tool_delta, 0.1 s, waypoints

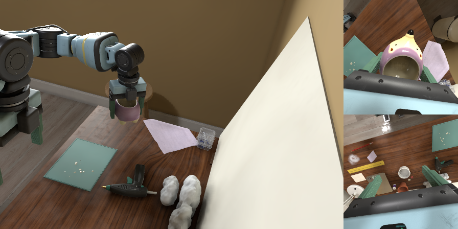R -230 454 477, 0 100 0, 27 0 96, 110. L -71 664 962, 0 100 0, 91 0 41, 87. Camera 753, 7 56 83, 99 -13 0

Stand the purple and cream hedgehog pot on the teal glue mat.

R500500500 L497495499500500499483
